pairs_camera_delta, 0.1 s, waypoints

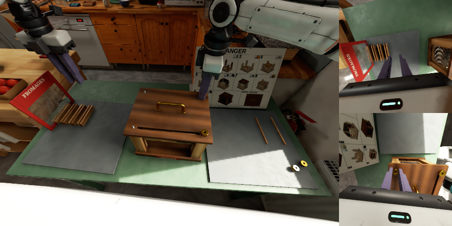R 125 -73 483, 0 60 80, -22 78 -59, 21. L -365 -131 490, 0 60 80, 99 8 -7, 27. Base. Head 6 53. Camera 550, 0 -61 -80

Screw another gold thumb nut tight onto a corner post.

R: position x=+1 y=+0 z=+1 rotation rx=+0.0 ry=+15.8 rz=+20.7 grip=-6 | L: position x=+0 y=+0 z=+0 rotation rx=-0.1 ry=+0.3 rz=+0.8 grip=+1 | base forward=-1 left=+0 turn_left=+0.0 | head pan=-0.8 tilt=-0.1
